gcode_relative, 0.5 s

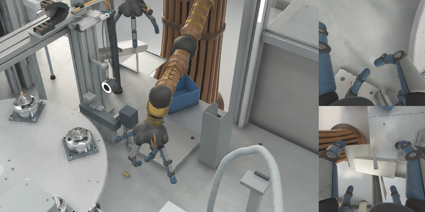R 408 -2 235, 0 0 -100, 66 -75 0, 195, tips 0 -110 179, 109 0 179, 0 109 179, -109 0 179. L 939 476 111, 36 -3 -93, 93 -9 36, 23, tips 0 22 163, 146 0 158, 0 -21 162, -145 0 158. Camera 1673 1117 1280, -59 -45 -67, -60 80 -1

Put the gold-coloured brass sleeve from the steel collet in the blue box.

T2 G91 G1 X1.9 Y-20.7 Z-55.6 A0.2 B2.9 C1.8 S23.1
T2 M100 (thumb) 0.0 -0.5 1.9
T2 M100 (index) 2.0 0.0 -1.0
T2 M100 (middle) 0.0 -4.3 1.7
T2 M100 (ring) -2.0 0.0 -1.0
